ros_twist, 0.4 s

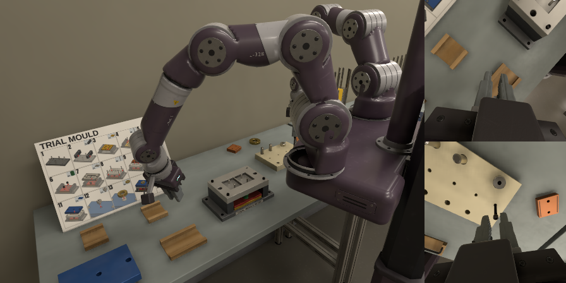R 375 -345 105, 0 0 -100, 45 -89 0, 18. L 393 334 149, 12 -39 -91, -96 -30 0, 14. Base. Camera -158 729 644, 63 -64 -44, -73 -68 -5

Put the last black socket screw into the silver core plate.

right_twist: {linear: {x: -0.002, y: -0.002, z: -0.028}, angular: {x: 0.02, y: -0.01, z: 0.00}}
right_gripper: {position: 0.018}
left_twist: {linear: {x: 0.000, y: 0.000, z: 0.000}, angular: {x: 0.00, y: 0.00, z: 0.00}}
left_gripper: {position: 0.014}
cmd_vel: {linear: {x: 0.000, y: 0.000}, angular: {z: 0.000}}
